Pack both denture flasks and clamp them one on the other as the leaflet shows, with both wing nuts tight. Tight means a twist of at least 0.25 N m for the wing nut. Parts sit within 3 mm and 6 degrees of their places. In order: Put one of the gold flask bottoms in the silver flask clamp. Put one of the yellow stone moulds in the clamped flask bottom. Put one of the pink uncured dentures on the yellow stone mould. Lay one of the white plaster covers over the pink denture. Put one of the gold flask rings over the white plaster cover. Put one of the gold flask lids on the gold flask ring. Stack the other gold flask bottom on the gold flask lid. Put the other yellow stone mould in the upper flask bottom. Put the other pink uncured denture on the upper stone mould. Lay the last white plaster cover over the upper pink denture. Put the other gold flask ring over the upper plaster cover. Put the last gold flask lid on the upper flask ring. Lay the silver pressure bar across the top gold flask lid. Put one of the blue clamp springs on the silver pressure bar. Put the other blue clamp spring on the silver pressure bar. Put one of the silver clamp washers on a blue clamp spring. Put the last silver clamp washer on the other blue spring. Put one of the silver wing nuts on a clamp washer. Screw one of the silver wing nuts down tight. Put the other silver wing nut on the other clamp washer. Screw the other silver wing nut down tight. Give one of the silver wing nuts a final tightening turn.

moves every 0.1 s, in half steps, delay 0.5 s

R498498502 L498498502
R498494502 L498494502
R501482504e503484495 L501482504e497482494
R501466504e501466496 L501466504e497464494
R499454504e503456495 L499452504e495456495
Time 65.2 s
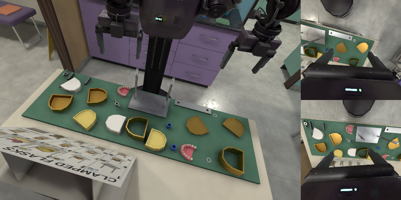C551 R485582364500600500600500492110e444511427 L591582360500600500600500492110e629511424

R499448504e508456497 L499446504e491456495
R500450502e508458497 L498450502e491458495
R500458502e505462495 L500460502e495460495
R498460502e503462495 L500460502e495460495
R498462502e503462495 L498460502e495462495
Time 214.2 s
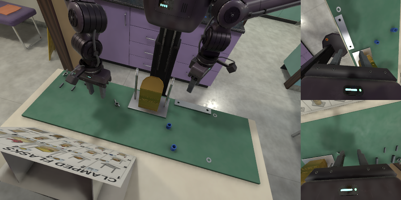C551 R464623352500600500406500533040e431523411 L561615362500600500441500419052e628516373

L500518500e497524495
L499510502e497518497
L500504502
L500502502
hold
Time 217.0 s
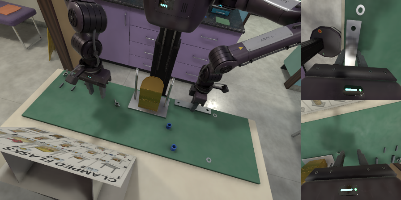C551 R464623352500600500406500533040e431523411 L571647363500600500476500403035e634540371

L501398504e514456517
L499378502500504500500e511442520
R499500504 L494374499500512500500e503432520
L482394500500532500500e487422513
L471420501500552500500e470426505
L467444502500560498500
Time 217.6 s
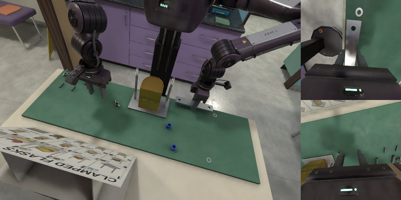C551 R464623351500600500406500533040e431523411 L571639363500600500476500403035e636537372

L467458502500562500500
L467466502500560500500
L469468501498560500500
L469470501498560500500e470474495
L468470504500560500500e468472495
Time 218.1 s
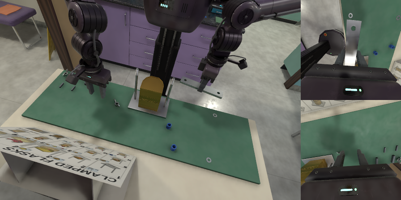C551 R464623352500600500406500533040e430523411 L568610363500600500453500412035e636518377

L468470504500560500500e470476495
L467472502500560502500e470478497
L467474502500560502500
L470476503500560500500
L467476502498560500500
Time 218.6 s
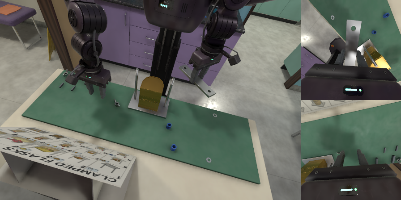C551 R464623352500600500406500533040e430523411 L559601363500600500412500453035e628511376

L466478502498560500500
L464480503500560500500e463480499
L464482505500560500500e461478501
L464486503498560500500e461482499
L464488503500562502500e461484499
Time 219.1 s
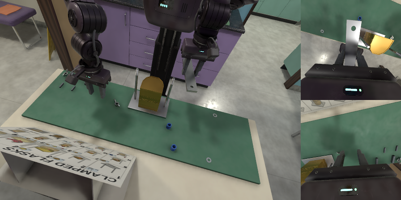C551 R463623352500600500406500533040e430523411 L549595363500600500401500510035e620505375

L464490503500562500500e459486500
L461492501500560500500e457488500
L461494501500560500500e456492498
L461494501499560502500e460498495
L460496504500560502500
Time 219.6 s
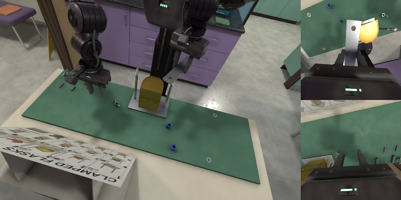C551 R463623352500600500406500533040e430523411 L539591363500600500423500564035e610499375

L462496505500560500500
L466498504500556500500
L470500503498548500500
L480508503498532500500
L490514502500518502500
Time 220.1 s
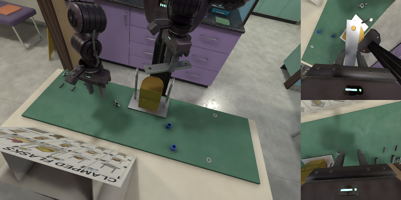C551 R463623352500600500406500533040e430523411 L528590363500600500473500596035e599496375

L498516500
L502514500500502500500
L502508501
L503504503
hold
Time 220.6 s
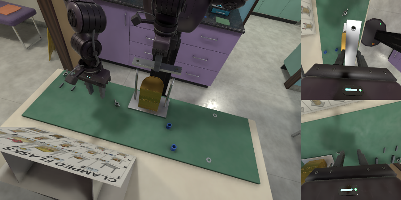C551 R463623352500600500406500533040e430523411 L518591364500600500520500598035e589495376

L503498503
hold
hold
R502498501
L502496501
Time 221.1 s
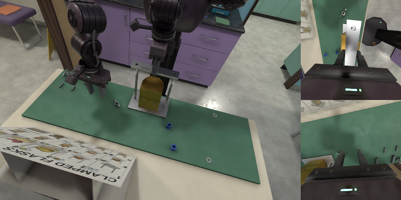C551 R463623352500600500406500533040e430523411 L518595363500600500524500597035e588497374

hold
hold
L504496501
L507496502
L507496502
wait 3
L502496501
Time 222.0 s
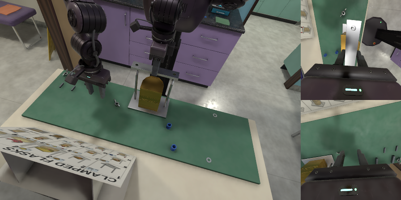C551 R463623352501600500406500533040e430523411 L518596363500600500524500597035e588497374

L502498501501500504500
L502498500501500506500
L504498499501500504500
L504498501501500504500
L502498501501500506500
L502500501
L502504501
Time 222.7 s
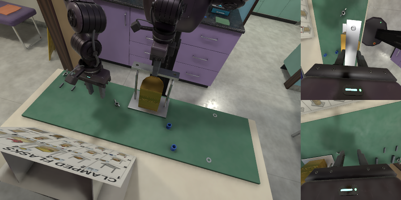C551 R463623352501600500406500533040e430523411 L518596363499600501524500597035e589497374

L502506501
L502508500
L502508500
L502506501
L502508501500500500500
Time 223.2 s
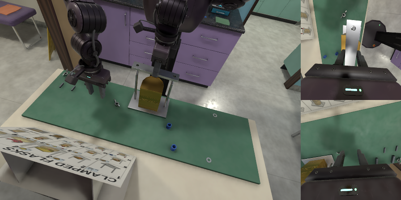C551 R463623352500600500406500533040e430523411 L518597363495600502524499597035e592498373

L502512501
L502512501
L502510501
L502496501500500500500
hold
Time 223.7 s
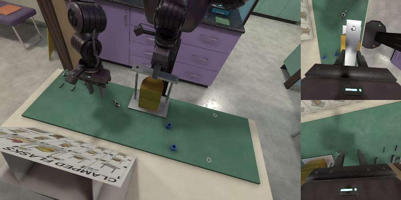C551 R463623352500600500406500533040e431523411 L518599363494600502524499597036e592500372

hold
hold
hold
hold
L500494502498500499500
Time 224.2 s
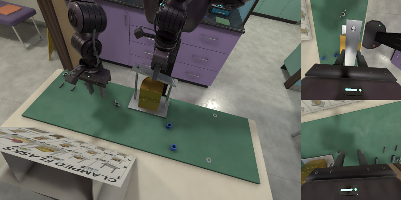C551 R463623352500600500406500533040e431523411 L519601363494600503524498597035e592501371

L500492502496500493500
L500490502496500491500
L500488502496498491500
L501488504496498491500
L502490501495500489500
L502490501495500489500
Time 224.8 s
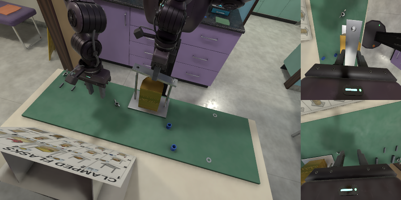C551 R463623352500600500406500533040e430523411 L519601363495600503524499597035e592501371

L503492503496500491500
L501492504497500495500
hold
hold
hold
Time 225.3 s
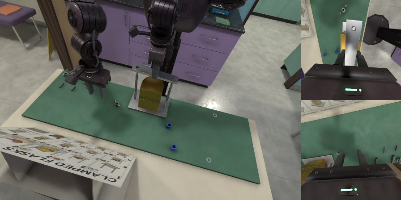C551 R463623352500600500406500533040e430523411 L518599363505600499524500597035e584498374

L503500503
L503504503
L502506501
L502508501
L502508501
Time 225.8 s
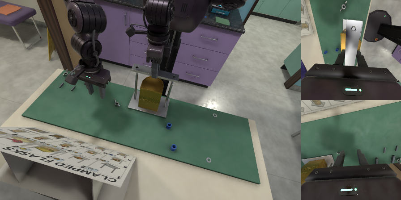C551 R463623352500600500406500533040e430523411 L518598363510599496524501597035e580497375

L503508503
L503506503
L503506503
L502506501
L502508501
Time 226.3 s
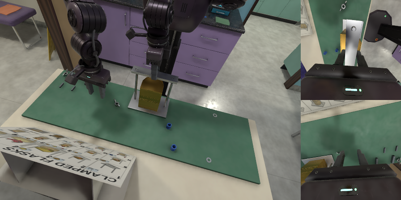C551 R463623352501600500406500533040e430523411 L518601363509599496524501597035e580498374

L502508501
L503506503
L503506503
L503508503
L502510501
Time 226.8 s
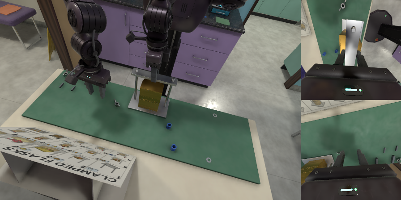C551 R463623352500600500406500533040e430523411 L518604363509599496524501597035e579500373

L502496501
hold
hold
hold
hold
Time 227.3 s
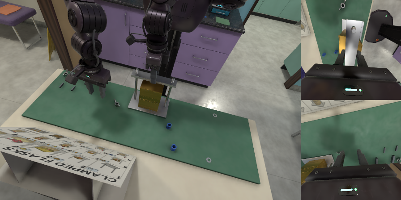C551 R463623352500600500406500533040e430523411 L518606363509599496524502597035e579501373

hold
hold
hold
L504500501
L504504501
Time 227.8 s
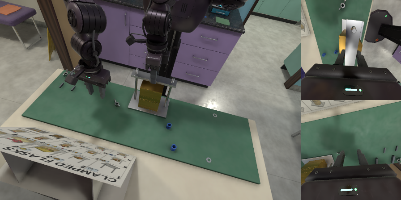C551 R463623352500600500406500533040e430523411 L518606363509599496524501597035e579501373

L504510501
L502496501
hold
hold
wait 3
L502498501
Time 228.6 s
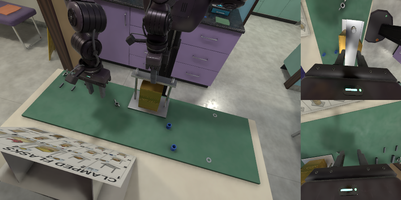C551 R463623352500600500406500533040e431523411 L518606363510599496524501597035e579501373

L502504501
L502506501
L502506501
L502506501
L502506501
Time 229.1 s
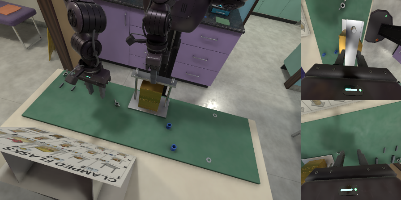C551 R463623352500600500406500533040e430523411 L518606363509599496524501597035e579501373

L502504501
L502504501
L502506501
L502506501
L502502501
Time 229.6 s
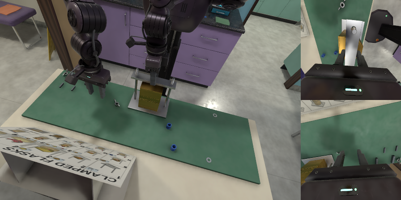C551 R463623352501600500406500533040e430523411 L518608363509599496524501597035e578502372

hold
hold
L502502501500500500515
L502502501500500500512
hold
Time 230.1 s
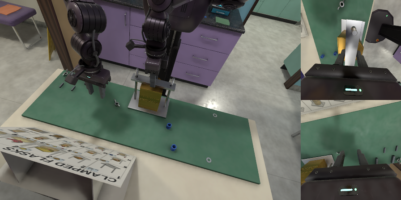C551 R463623352500600500406500533040e430523411 L518611363509599496524501597035e577504371

hold
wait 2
L505494503
L503482503
L504464499
L508440490
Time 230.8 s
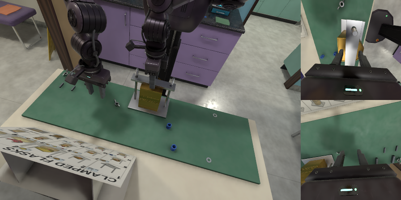C551 R463623352501600500406500533040e431523411 L518611363510599497524501597047e577504371

L516440473500496502492
L530484439501494504500
L542532412501492506500
L544556403501492506500
L544562403499492506500
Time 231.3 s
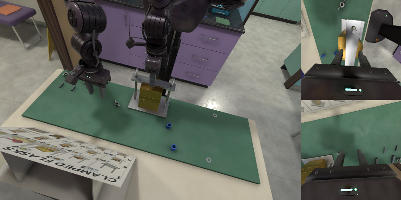C551 R463623352500600500406500533040e430523411 L518607362510599496524501597047e578502372

L543562407499492506500e518564465
L544562409499492504500e520578462
L546564409499492504500e514590464
L542564410499492506500e507588471
L536562421499492504500e493576481
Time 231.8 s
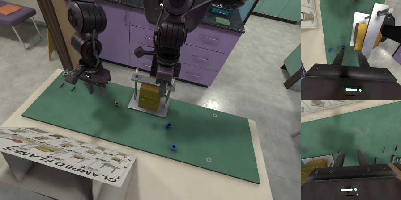C551 R463623352500600500406500533040e431523411 L526607344506600498518500598039e586504369

L527556442499494502500
L513542470499498502500
L504528491e491534496
L500518502e493530496
L501510504e491520498
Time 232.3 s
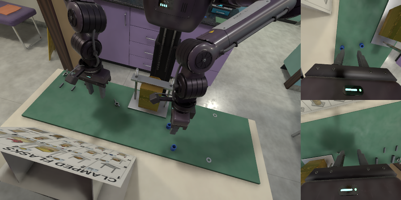C551 R463623352500600500406500533040e430523412 L538625318501600500510500599039e591524361

hold
L502502501
L500498502
L501500504
hold
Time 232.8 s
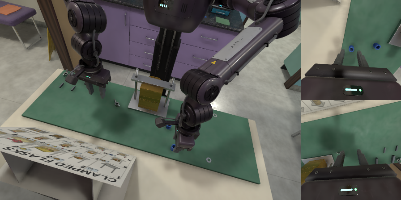C551 R463623352500600500406500533040e430522412 L541636309500600500508501600039e590535359

hold
hold
L503506503
L503514503
L503524503
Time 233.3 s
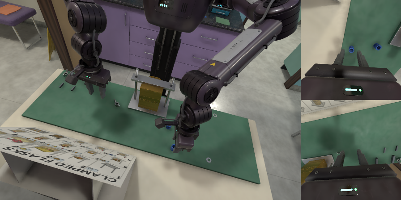C551 R463623352500600500406500533040e430523412 L541637309500600499508501600039e590535359

L503532503
L503528505
L503518505500500500468
L503508503
hold
hold
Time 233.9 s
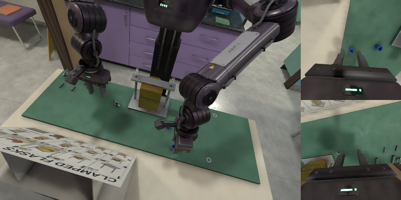C551 R463623352500600500406500533040e430523411 L542640309500600499508501600039e589537358

hold
hold
L502496501
L502486501
L501470504500498500500
